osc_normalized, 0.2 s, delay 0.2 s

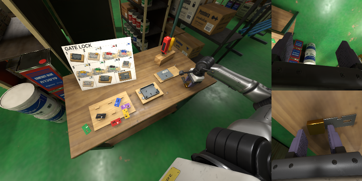R 271 -608 46, 0 0 -100, 84 -55 0, 45. L 46 519 444, 0 0 -100, 0 100 0, 94. Base. Head -39 58. Camera 213 -44 581, 41 -34 -85, -64 -77 0

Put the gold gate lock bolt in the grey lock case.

[0.000, 0.000, -0.067, 0.000, -0.007, 0.000, 0.04, 0.000, 0.000, 0.000, 0.000, 0.000, 0.000, -1.00, 0.000, 0.000, 0.000, 0.000, 0.000]
